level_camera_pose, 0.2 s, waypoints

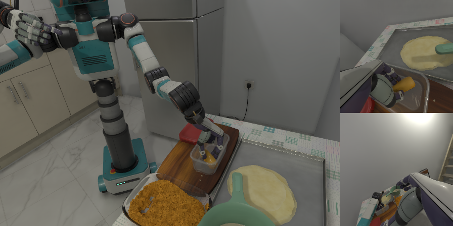R -365 94 677, 86 51 11, 22 -17 -96, 93, tips 15 -10 122, 21 103 119, 4 105 123, -13 105 119, -28 101 98. L 87 493 524, -16 95 -28, -92 -25 -30, 21, tips 15 -30 122, 24 -67 123, 6 -65 123, -9 -30 76, -18 -32 68. Camera 538, -5 52 85, 100 9 0
R409523419586551511522483404093t500500500i500500500m500500500r500500500l500500500 L522623381484595472408475470021t500500500i500500500m500500500r500500500l500500500

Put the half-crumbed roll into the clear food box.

L522623381484595472408475470018t500497499m500501500r500500499l501499500
